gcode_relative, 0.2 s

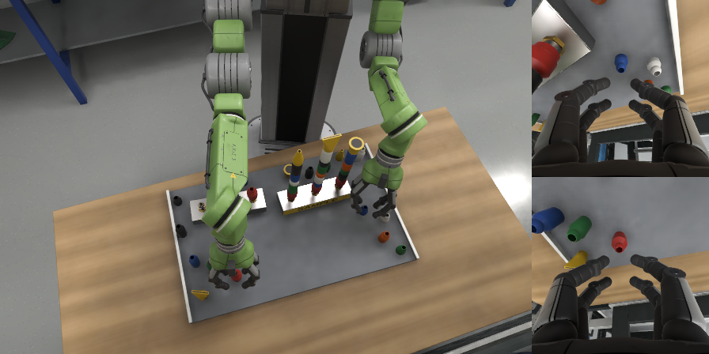R 718 -131 90, 27 4 -96, -14 99 0, 29, tips 18 -22 146, 18 22 147, -18 22 146, -18 -22 146. L 509 187 80, 40 -9 -91, 22 98 0, 28, tips 18 21 147, 18 -22 146, -18 -22 147, -18 21 147. Base. Camera 902 -55 992, -45 -3 -89, -8 100 1

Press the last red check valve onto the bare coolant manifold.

T1 G91 G1 X0.0 Y0.0 Z0.0 A0.0 B0.0 C0.0 S28.3
T2 G91 G1 X-0.2 Y-0.2 Z-2.7 A0.0 B0.0 C0.0 S27.8
